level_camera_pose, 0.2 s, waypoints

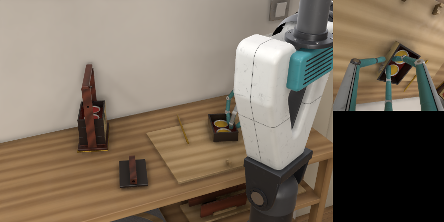R 222 837 1358, -26 97 -1, -96 -26 -7, 22, tips 0 -17 199, 15 9 199, -15 9 200. Base. Camera 878, -1 50 87, 100 1 0
R555709590474597499404474493022t500500500i500500500m500500500 B500500500

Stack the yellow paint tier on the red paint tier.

R555709589474597499404474493010t500506500i494496500m506496500
